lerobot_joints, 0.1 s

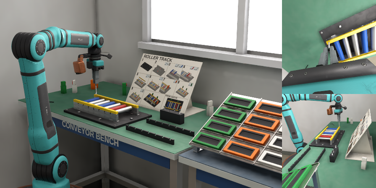R joints -37 -13 113 0 80 -150, 424 276 959, 0 0 -100, 12 -99 0, 8. Base. Camera -496 -1936 1508, 46 85 -25, 88 -48 -1
{"j1.pos": -37.3, "j2.pos": -13.5, "j3.pos": 112.9, "j4.pos": -0.2, "j5.pos": 80.2, "j6.pos": -149.7, "grip.pos": 8, "forward.pos": 0.0, "left.pos": 0.0, "turn_left.pos": 0.0}

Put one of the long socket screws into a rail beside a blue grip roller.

{"j1.pos": -37.2, "j2.pos": -13.4, "j3.pos": 113.5, "j4.pos": -0.2, "j5.pos": 79.5, "j6.pos": -149.7, "grip.pos": 0, "forward.pos": 0.0, "left.pos": 0.0, "turn_left.pos": 0.0}
